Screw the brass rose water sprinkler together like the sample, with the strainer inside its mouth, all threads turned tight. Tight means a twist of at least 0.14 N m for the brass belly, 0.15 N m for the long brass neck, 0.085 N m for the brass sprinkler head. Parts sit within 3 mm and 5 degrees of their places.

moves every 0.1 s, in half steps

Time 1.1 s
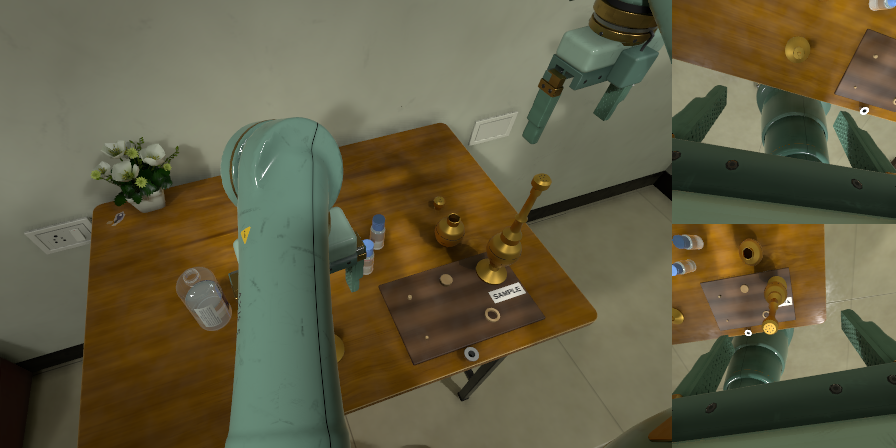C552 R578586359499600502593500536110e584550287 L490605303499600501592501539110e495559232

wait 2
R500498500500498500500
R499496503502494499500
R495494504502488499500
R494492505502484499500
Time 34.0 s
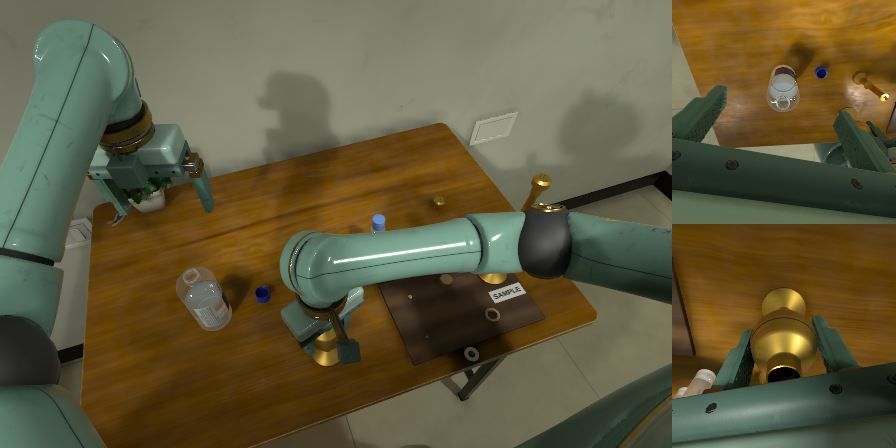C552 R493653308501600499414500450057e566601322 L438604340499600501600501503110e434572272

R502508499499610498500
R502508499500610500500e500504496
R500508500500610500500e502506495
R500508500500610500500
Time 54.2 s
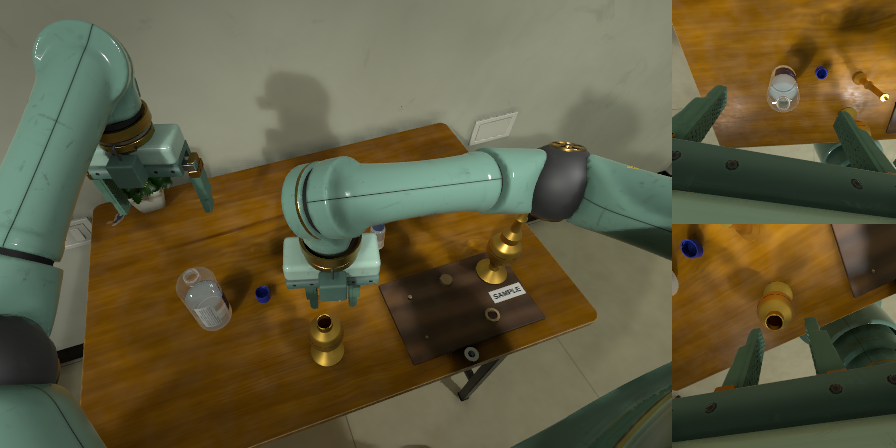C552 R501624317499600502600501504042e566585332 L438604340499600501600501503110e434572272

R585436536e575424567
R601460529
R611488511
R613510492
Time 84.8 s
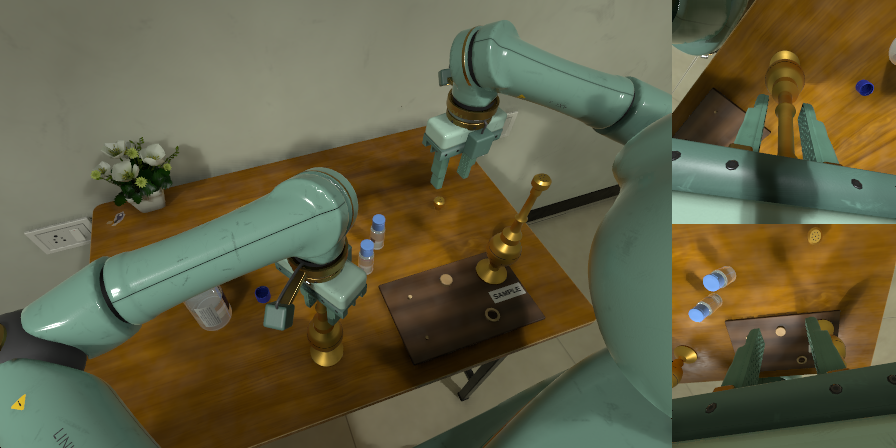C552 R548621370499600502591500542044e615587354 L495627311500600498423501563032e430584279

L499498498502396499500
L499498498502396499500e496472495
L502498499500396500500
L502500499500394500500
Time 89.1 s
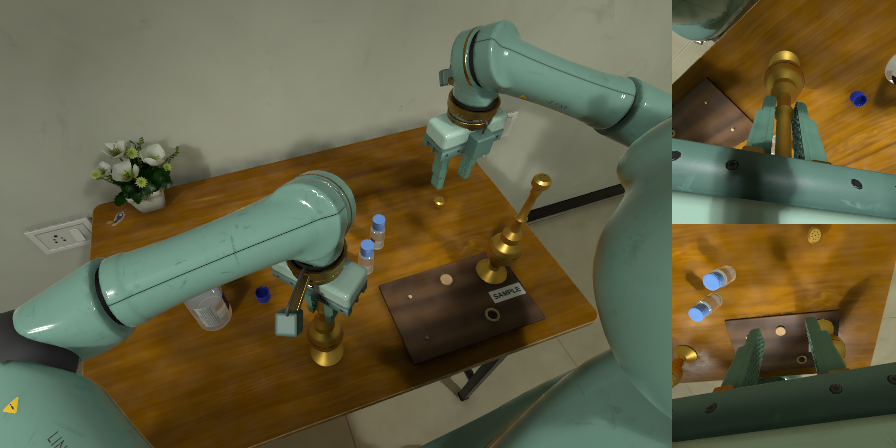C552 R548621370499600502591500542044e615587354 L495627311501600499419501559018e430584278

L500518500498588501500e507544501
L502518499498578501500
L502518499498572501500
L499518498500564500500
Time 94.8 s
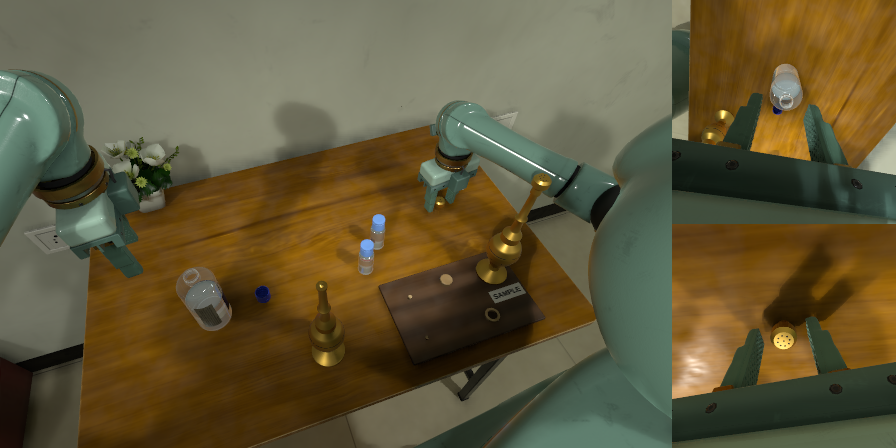C552 R555666394499600502591500542045e610617344 L433604320500600499459501591044e417575254

hold
R500498500500500500460
R500498500498500501460
R499498498500500500467
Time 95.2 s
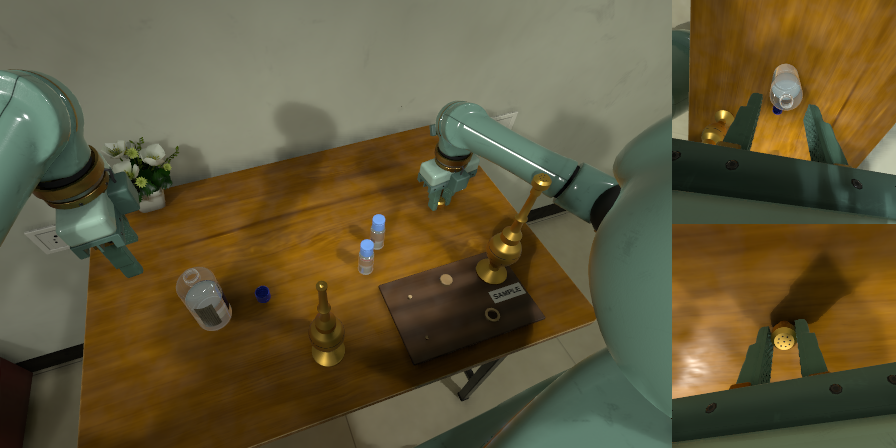C552 R555666394499600501591500542024e609617344 L433604320500600499459501591044e417575254

hold
R502500499500500500500
hold
hold
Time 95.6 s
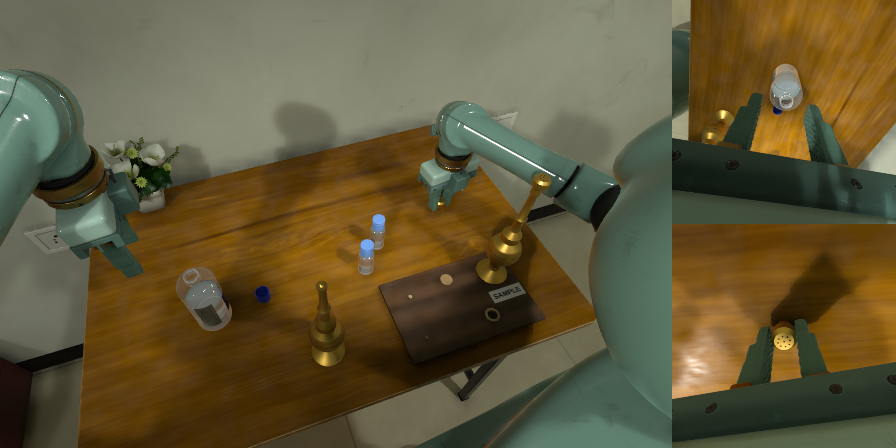C552 R555666394499600501591500542024e609617344 L433604320500600499459501591044e417575254

hold
R500480500
R500458500500498500500
R497436499500490500500
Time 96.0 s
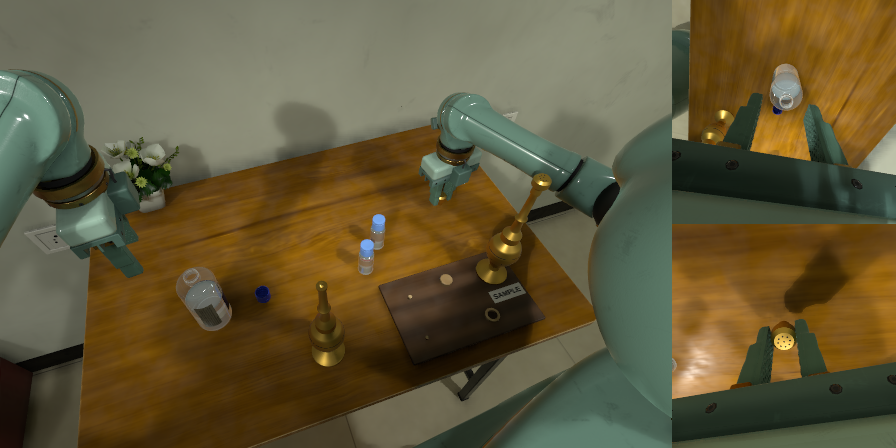C552 R555660394499600502590500543024e610615345 L433604320500600499459501591044e417575254

R494422496500478500500e499470516
R488410497500462500500
R479406497500448500500
R470406496499430498500
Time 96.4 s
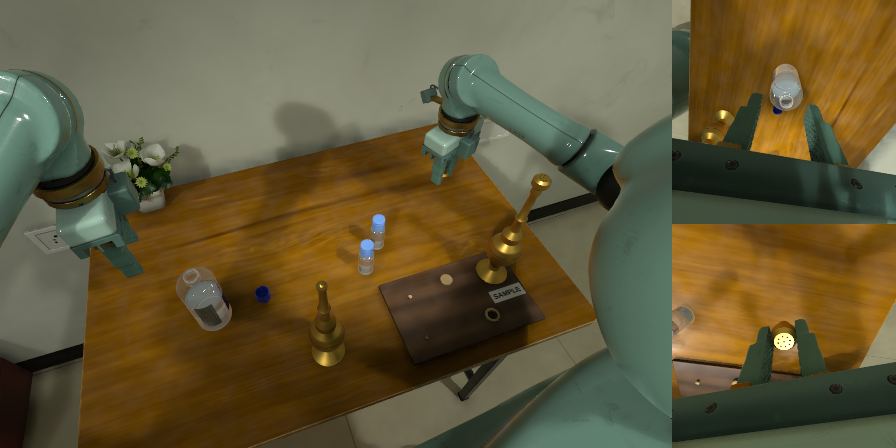C552 R551642393498600502573500569024e609607349 L433604320499600499459501591044e417575254

R462408493499416498500e472434526
R454412490500402500500e469426523
R450418488498396501500e464426518
R441422481498390501500e455430512
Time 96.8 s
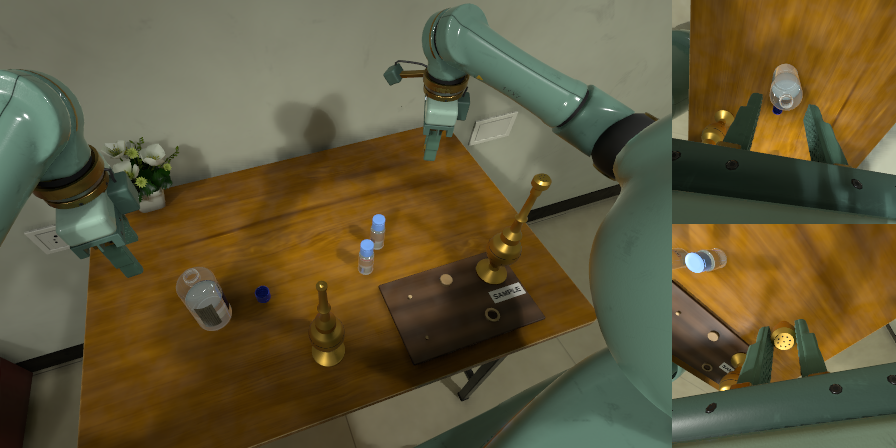C552 R539624390498600499508501600024e602592354 L433604320499600499459501591044e417575254

R433428474500390500500e451432507
R429432471503390501500e445436501
R430438466501388502500e443442495
R428446458501388502500e441452492
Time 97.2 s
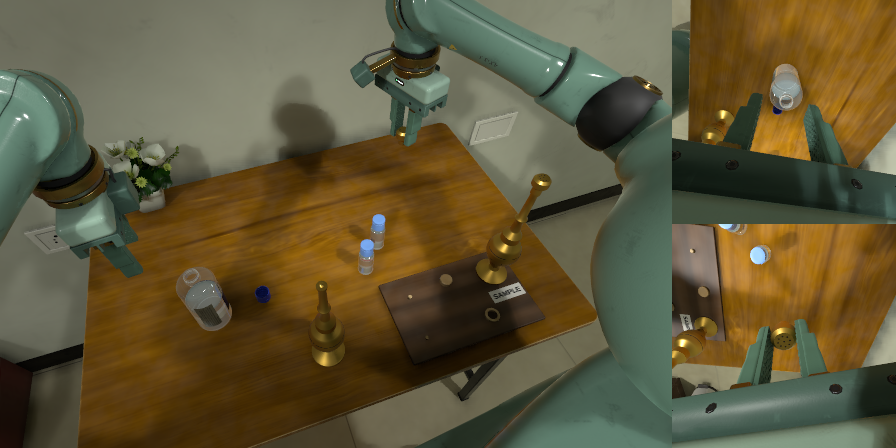C552 R523610382499600498433501574024e590578354 L433604320499600499459501591044e417575254

R428452454500390500500e443456486
R432456448500388500500e442460485
R433460440500388500500e447466480
R439466433501388502500e450470481
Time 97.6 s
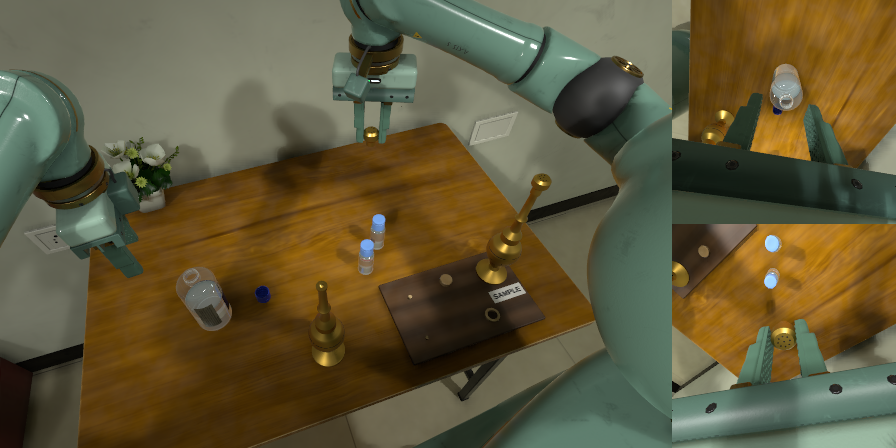C552 R509601368501600498400501502024e578570351 L433604320499600499459501591044e417575254

R441468428499390503500e455474479
R445472424498390501500e457476478
R451478421500390500500e457480478
R455482417500390500500e461484478
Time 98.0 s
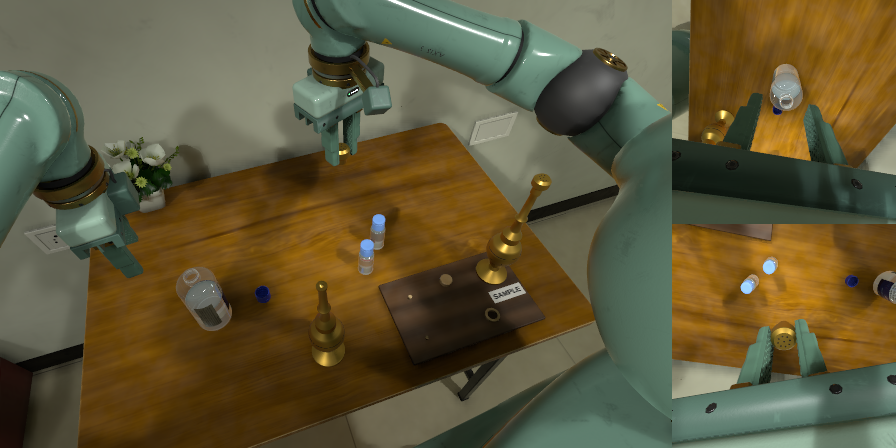C552 R501597353502600499423501436024e568565346 L433604320500600498459501591044e417575254

R459486411501388502500e467488480
R469492409498390501500e472488482
R475494408498392501500e475492483
R482496403498400501500e477494484
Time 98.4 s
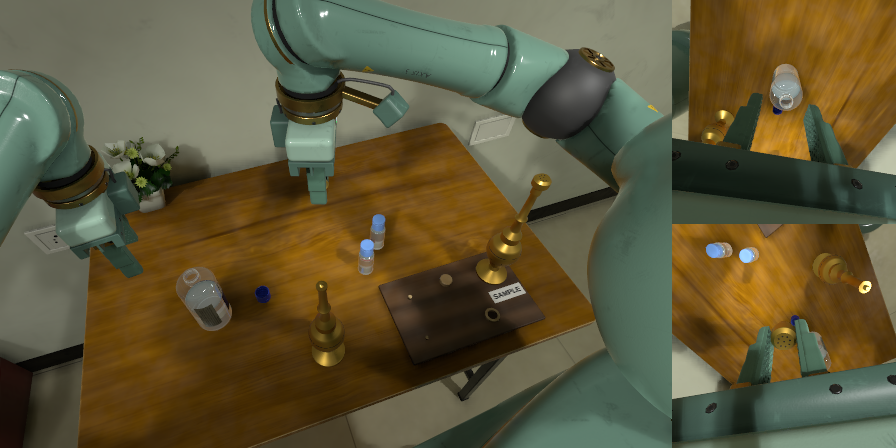C552 R496595333502600500504500400024e562562342 L433604320500600499459501591044e417575254

R490500401500412500500e480494485
R497506407500430500500e481498487
R502510413500444500500e482506489 L502498499
R506514431497460499500
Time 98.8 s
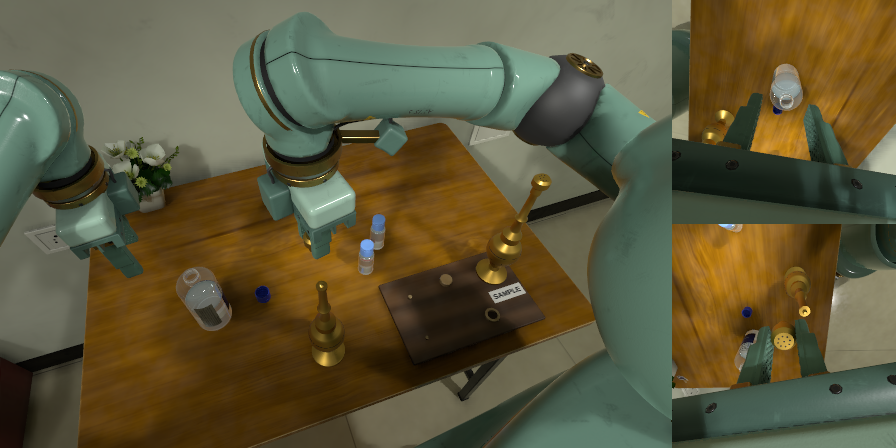C552 R496596315501600502551501414024e558562339 L433604320500600499459501591044e417575254

R506518451497476499500
R504522474500490500500
R502522490
R501518497500500500500
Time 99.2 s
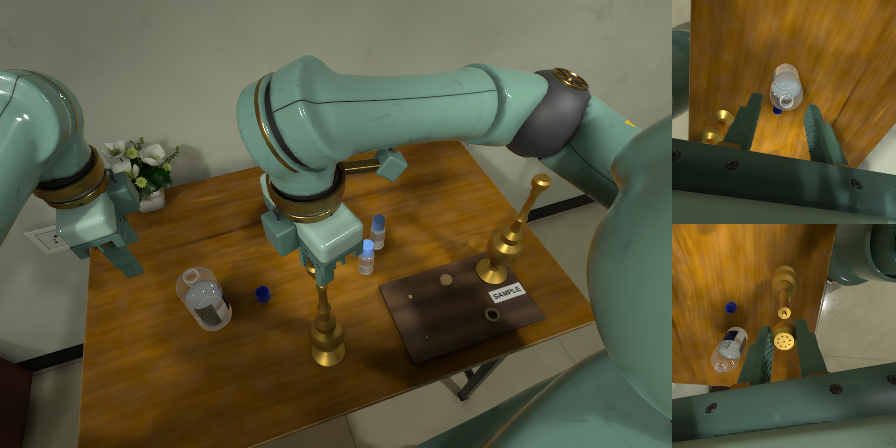C552 R496601310501600502557501418024e556566339 L433604320500600499459501591044e417575254

R502512499
R502510499
R502508499500500500500
hold
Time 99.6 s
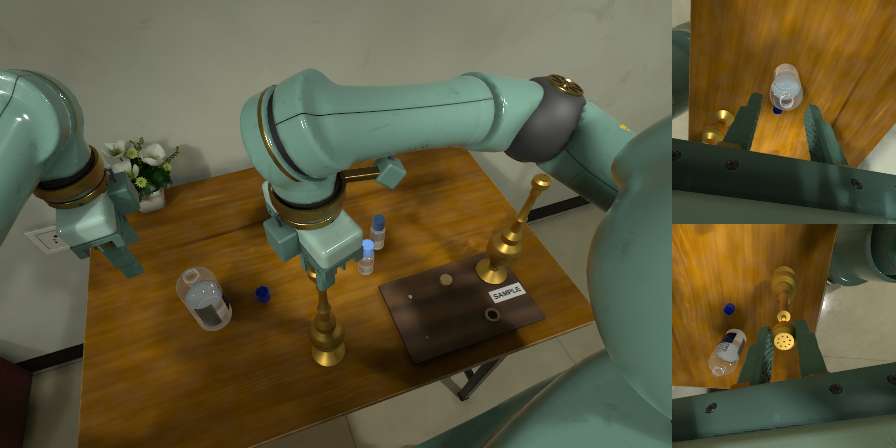C552 R496603310502600502557500418024e557568339 L433604320500600499459501591044e417575254

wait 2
R502500499
R503504501
R503506501
R503504501
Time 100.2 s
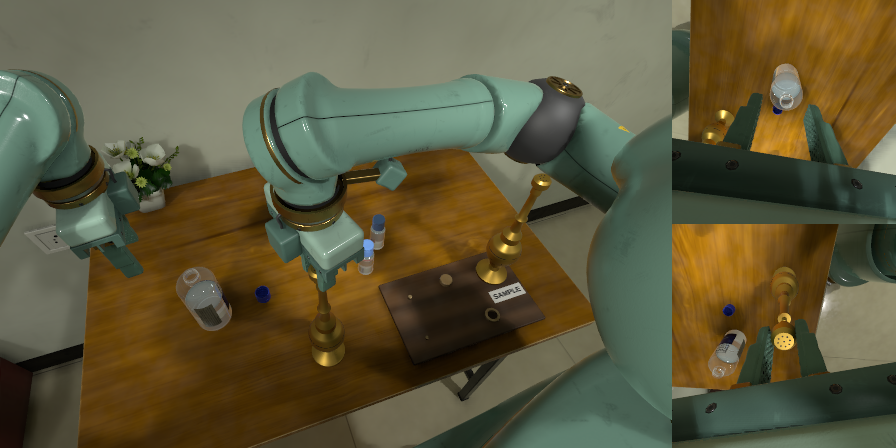C552 R497604311502600502557500418024e557569339 L433604320500600499459501591044e417575254

R504504500
R504508498
R502510499
R502508499
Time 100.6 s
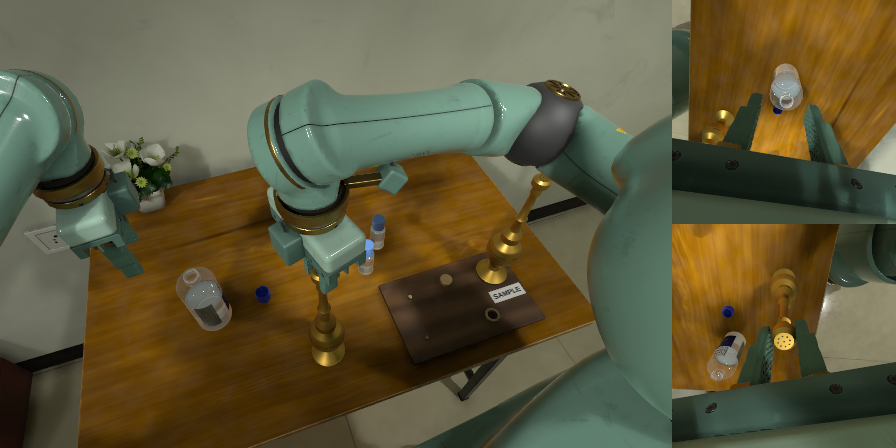C552 R497606311502600502557500418024e557570340 L433604320500600499459501591044e417575254

R502508499
R500508500
R500506500
hold
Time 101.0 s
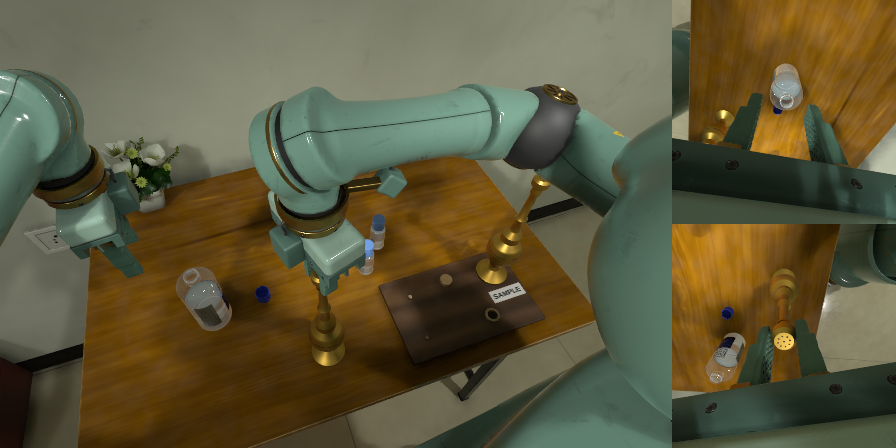C552 R497607311502600501557500418024e557572340 L433604320500600499459501591044e417575254

hold
R500506500
R500510500500506500500
R500510500500544500500
R502510499500584500500
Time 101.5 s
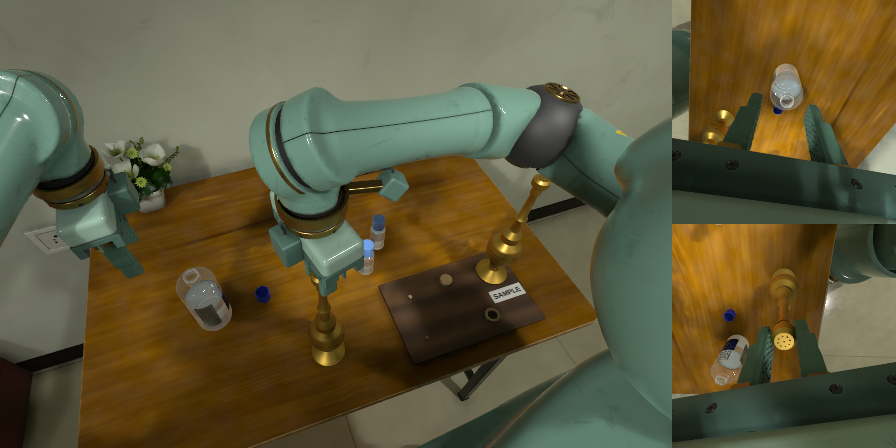C552 R497607310502600501546500411024e558570340 L434604320499600499459501591044e417575254

R502510499500604500500
R502510499500608500500
R500510500500608500500
R499510498500608500500
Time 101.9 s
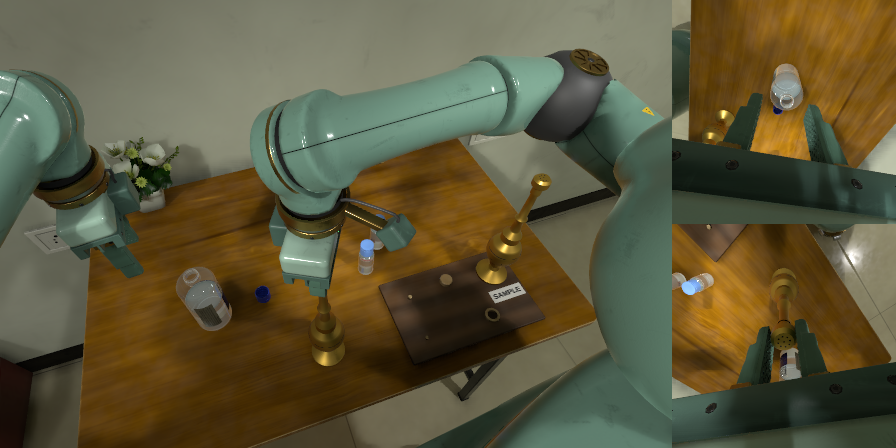C552 R496607309501600500472500404024e560560340 L434604320499600499459501591044e417575254

R501510497499610498500
R501510497499610498500
R501510497500610500500
R501510497500608500500
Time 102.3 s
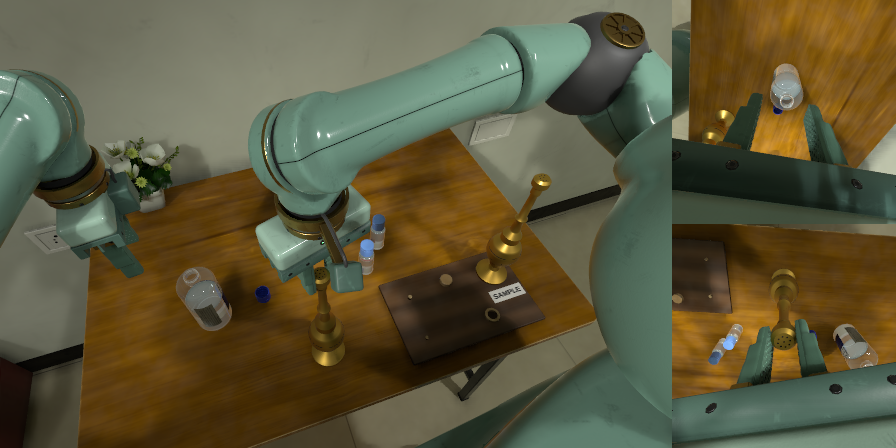C552 R493607308501600499412500453024e561550338 L434604320499600499459501591044e417575254

R502510499500608500500
R500510500499608498500
R500510500499610498500
R502510499500608500500
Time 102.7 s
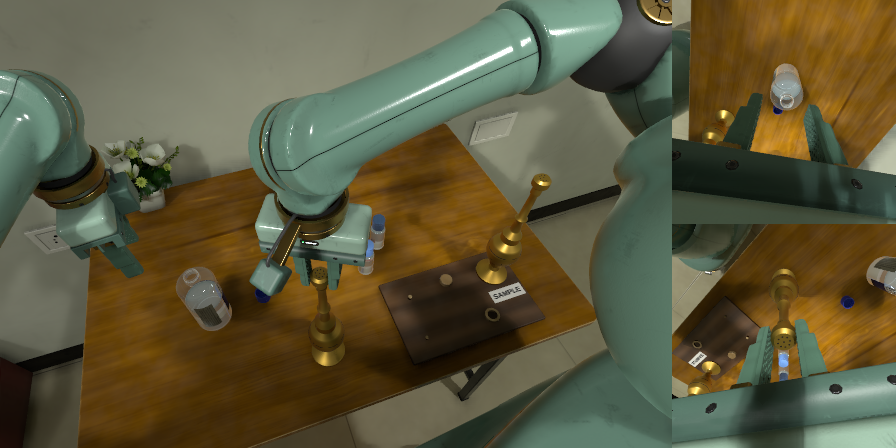C552 R492607309500600498402500520024e562541333 L434604320499600499459501591044e417575254

R502510499500608500500e497472479
R502510499500610500500e498488490
R500510500499610498500e496498495
R500510500499610498500e498504501
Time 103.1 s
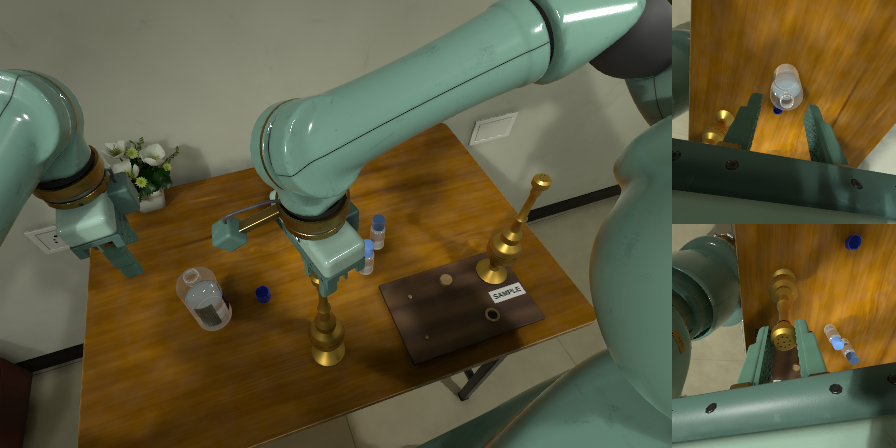C552 R491607312498600499454500589024e562536330 L434604320499600499459501591044e417575254

R502510499500608500500e500506504
R502510499500608500500e500506504
R500510500500608500500e497500497
R499510498500608500500e497500497
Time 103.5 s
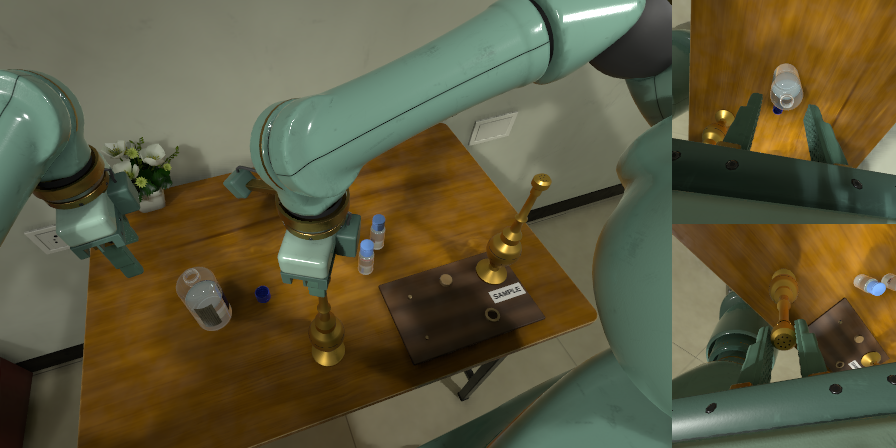C552 R492607313498600501521500598024e562536330 L434604320499600499459501591044e417575254

R501510497500608500500e498504501
R502508499500610500500e502506505
R502508499498608501500e498508505
R499508498498602501500e499504503
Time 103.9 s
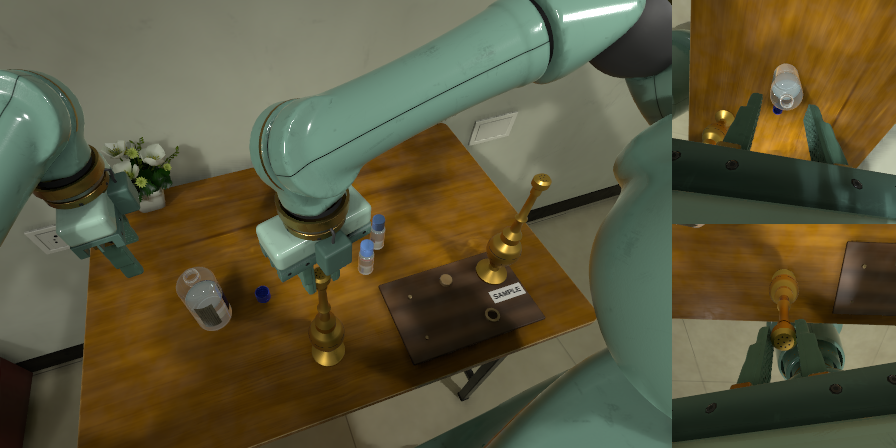C552 R495608314499600502589500545024e562536330 L433604320499600499459501591044e417575254

R501508497500566500500e497502499
hold
hold
hold
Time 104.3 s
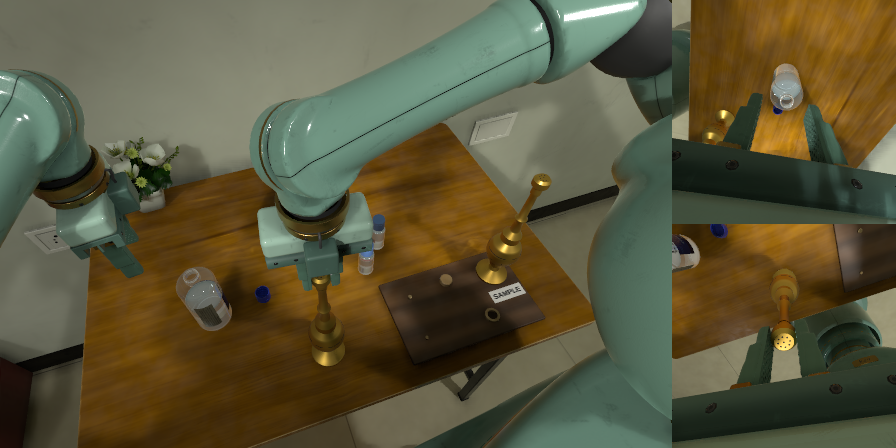C552 R496608314499600502598500518024e562536330 L434604320499600499459501591044e417575254

R502504499
R502500499500500500514
R499500498500500500512
hold
hold
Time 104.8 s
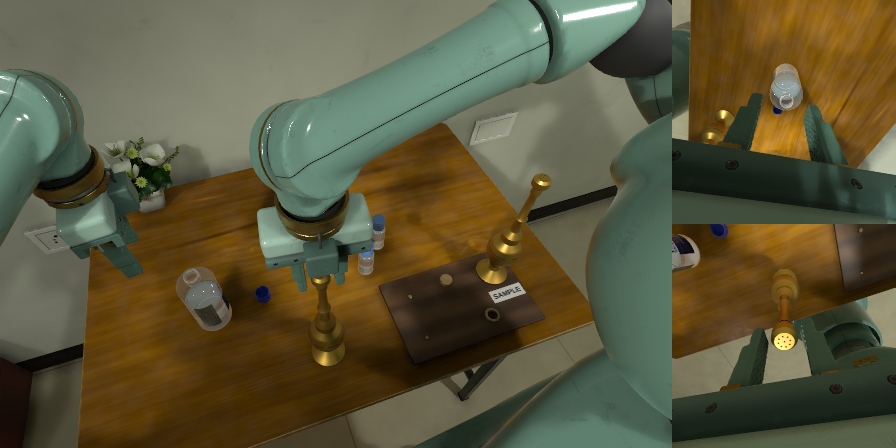C552 R496608314499600502598500518036e562536330 L433604320500600499459501591044e417575254

R502498499500494500500
R502500499500456500500
R502500499500414500500
R500500500499394498500
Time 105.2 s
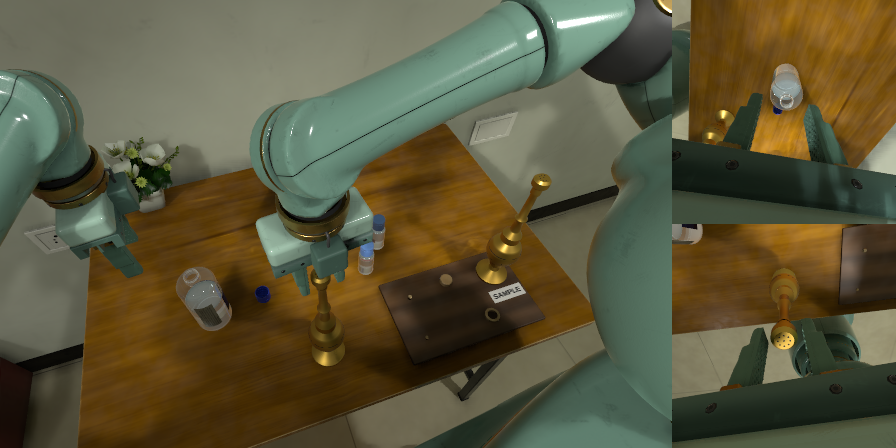C552 R495608314499600502588500548036e562540333 L433604320500600499459501591044e417575254

R500500500499390498500
R501500497500388500500
R502500499500390500500
R500500500500390500500
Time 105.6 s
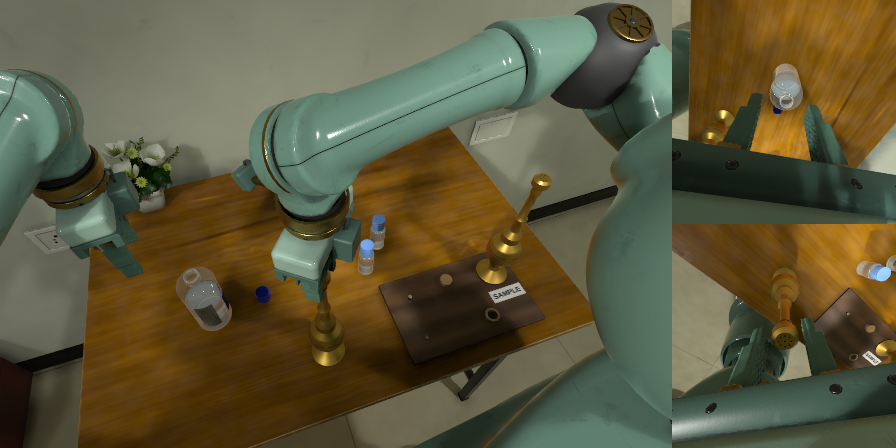C552 R493608313498600500535500594036e562550338 L433604320500600499459501591044e417575254

R500500500500390500500
R501502497500390500500
R502502499500390500500e491556509
R500500500500388500500
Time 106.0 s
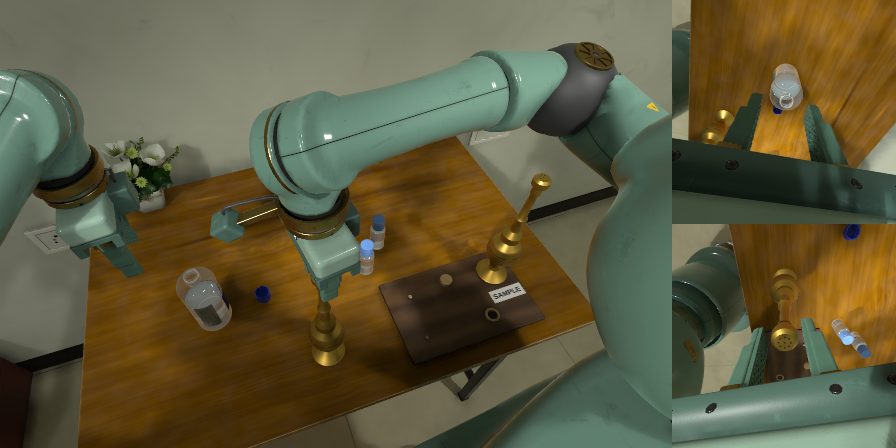C552 R491608311499600498447501585036e560561340 L433604320499600499459501591044e417575254

R500500500502390499500
R501498497503390501500
R501498497501390502500
R501500497500390500500e492530497
